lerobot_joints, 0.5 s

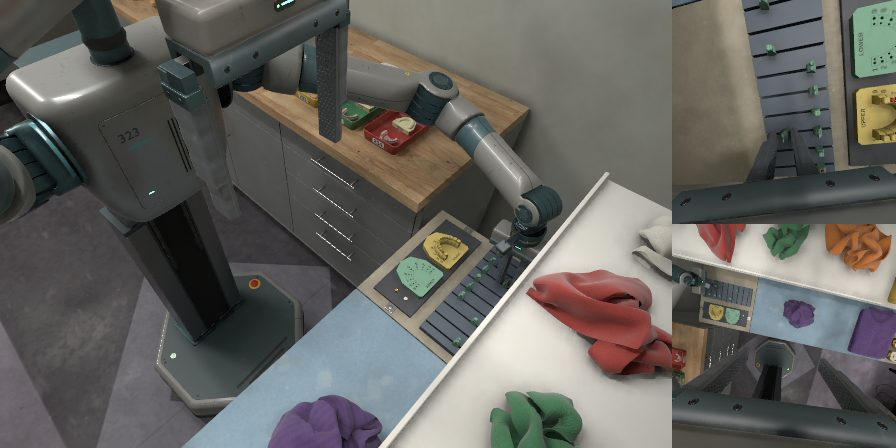R joints 130 16 -82 76 -55 115 -109, 521 -55 650, 0 0 -100, 0 -100 0, 128. L joints 70 45 -82 65 79 -73 -74, 728 437 39, 10 -1 -100, -99 7 -10, 24. Torso joints 783. Base. Camera 750 -243 914, -41 48 -77, 76 65 0
{"right_j1.pos": 129.7, "right_j2.pos": 16.2, "right_j3.pos": -82.0, "right_j4.pos": 75.9, "right_j5.pos": -54.6, "right_j6.pos": 115.1, "right_j7.pos": -109.3, "right_grip.pos": 100, "left_j1.pos": 70.4, "left_j2.pos": 45.1, "left_j3.pos": -82.5, "left_j4.pos": 64.9, "left_j5.pos": 78.6, "left_j6.pos": -72.6, "left_j7.pos": -74.0, "left_grip.pos": 19, "t1.pos": 783.5, "forward.pos": 0.0, "left.pos": 0.0, "turn_left.pos": 0.0}

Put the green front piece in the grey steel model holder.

{"right_j1.pos": 129.7, "right_j2.pos": 16.2, "right_j3.pos": -82.0, "right_j4.pos": 75.9, "right_j5.pos": -54.6, "right_j6.pos": 115.1, "right_j7.pos": -109.3, "right_grip.pos": 100, "left_j1.pos": 69.8, "left_j2.pos": 44.7, "left_j3.pos": -82.5, "left_j4.pos": 64.4, "left_j5.pos": 78.1, "left_j6.pos": -71.7, "left_j7.pos": -74.0, "left_grip.pos": 16, "t1.pos": 783.5, "forward.pos": -0.1, "left.pos": -0.1, "turn_left.pos": 0.0}
